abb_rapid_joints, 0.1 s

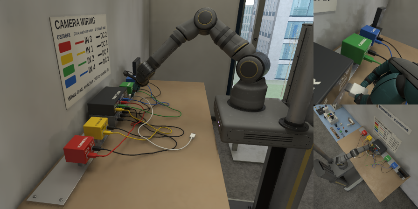R joints 31 47 33 97 87 -53 -20, 582 -142 91, 46 -1 -89, -3 -100 -1, 3, tips 12 31 104, 14 56 105, 5 38 52. Torso joints 592. Base. Camera 313 860 495, 13 -90 -41, -99 -14 1
MoveAbsJ [31.1,47.4,33.3,97.4,86.6,-53.1,-20.1], vmax, fine, tool0;
g_MoveTo 3.4;
Set_thumb [11.8,30.9,103.6];
Set_index [13.8,55.6,104.7];
Set_middle [5.2,38.2,52.2];
Set_torso [592.0];
Set_base [0.0,0.0,0.0];

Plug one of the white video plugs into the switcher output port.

MoveAbsJ [30.9,47.7,33.4,96.8,87.2,-53.6,-20.5], vmax, fine, tool0;
g_MoveTo 0.0;
Set_thumb [13.0,38.8,100.9];
Set_index [14.5,48.3,102.7];
Set_base [0.0,0.1,0.0];
